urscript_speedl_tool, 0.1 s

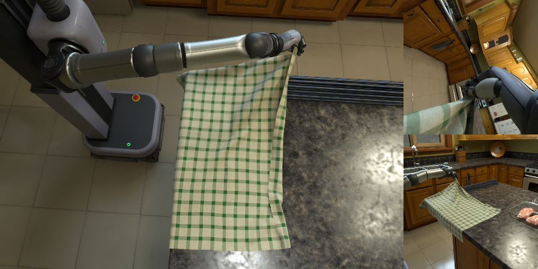R 294 755 545, 52 86 1, 70 -43 57, 0, tips 14 37 105, 18 42 106, 3 39 105, -10 38 102. Camera 1767, 0 95 33, 100 0 0

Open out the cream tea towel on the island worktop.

speedl(in_tool([-0.015, 0.031, -0.028, -0.04, 0.00, 0.08]), a=5)
rq_move(255)
set_thumb([0.000, 0.000, 0.000])
set_index([0.000, 0.000, 0.000])
set_middle([0.000, 0.000, 0.000])
set_ring([0.000, 0.000, 0.000])
